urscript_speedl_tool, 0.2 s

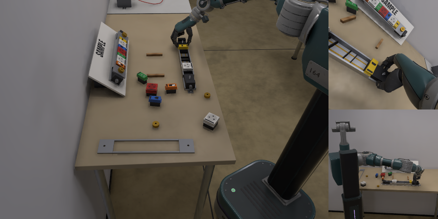R 103 716 1204, 1 100 -1, -100 1 -7, 39, tips 15 19 124, 24 73 126, 6 71 125, -10 43 56, -22 42 51. Base. Camera 744, 1 70 71, 100 -2 0

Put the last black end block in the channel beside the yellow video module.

speedl(in_tool([-0.001, 0.001, -0.030, 0.00, 0.00, 0.00]), a=5)
rq_move(132)
set_thumb([0.000, -0.026, 0.002])
set_index([0.000, 0.023, 0.001])
set_middle([0.000, 0.026, 0.003])
set_ring([0.000, -0.003, 0.010])
set_little([0.000, 0.000, 0.000])
set_base([0.000, 0.000, 0.00])
